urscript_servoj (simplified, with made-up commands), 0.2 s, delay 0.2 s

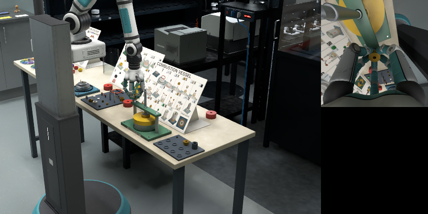R joints 63 31 137 0 12 -167, 211 -299 1012, 0 0 -100, -24 97 0, 24, tips 0 -20 146, 18 -6 146, 12 16 145, -12 16 146, -18 -6 146. Torso joints 902. Base. Camera -1011 -2031 1855, 58 72 -40, 78 -63 1
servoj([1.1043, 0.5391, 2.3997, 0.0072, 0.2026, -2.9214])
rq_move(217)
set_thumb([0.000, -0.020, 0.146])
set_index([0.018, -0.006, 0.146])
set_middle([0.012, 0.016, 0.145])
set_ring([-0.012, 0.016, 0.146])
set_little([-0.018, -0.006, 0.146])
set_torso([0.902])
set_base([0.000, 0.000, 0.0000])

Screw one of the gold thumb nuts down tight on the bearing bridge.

servoj([1.1024, 0.5580, 2.3881, -0.0103, 0.2041, -2.9024])
rq_move(240)
set_thumb([0.000, -0.010, 0.140])
set_index([0.002, 0.000, 0.137])
set_middle([0.004, 0.003, 0.137])
set_ring([-0.004, 0.001, 0.138])
set_little([-0.002, -0.001, 0.136])
